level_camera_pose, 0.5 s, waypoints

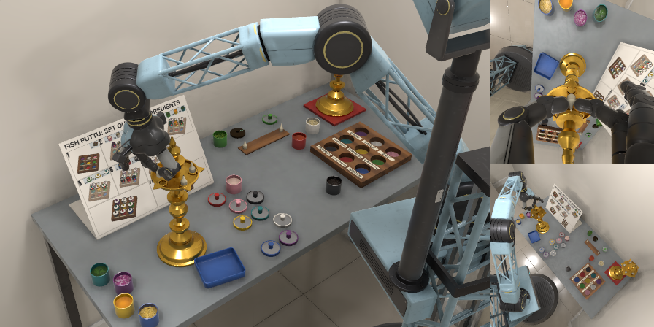R -212 963 1160, 14 98 15, -78 1 62, 8, tips 0 -18 158, 30 95 176, 0 13 160, -30 96 176. Base. Camera 1284, 0 63 78, 100 0 0
R447741540514598515422501562008t500500500i500500500m500500500r500500500 B500500500

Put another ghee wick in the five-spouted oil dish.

R448744541514598515422502562000t500505497m500492496r500501500
